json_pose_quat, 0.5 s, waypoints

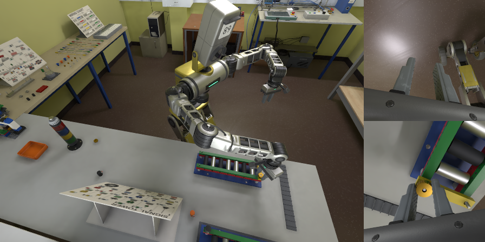R 562 -134 869, 0 0 -100, -95 31 0, 24. L 320 300 927, 0 0 -100, -41 -91 0, 30. Base. Camera 587 -632 1665, -51 43 -74, 67 74 -4
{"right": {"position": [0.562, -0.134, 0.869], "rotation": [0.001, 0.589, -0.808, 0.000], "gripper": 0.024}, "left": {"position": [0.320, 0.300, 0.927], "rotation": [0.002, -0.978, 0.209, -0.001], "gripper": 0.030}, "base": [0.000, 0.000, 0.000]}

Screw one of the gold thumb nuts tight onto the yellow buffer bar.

{"right": {"position": [0.562, -0.135, 0.870], "rotation": [-0.001, 0.643, -0.766, 0.002], "gripper": 0.039}}
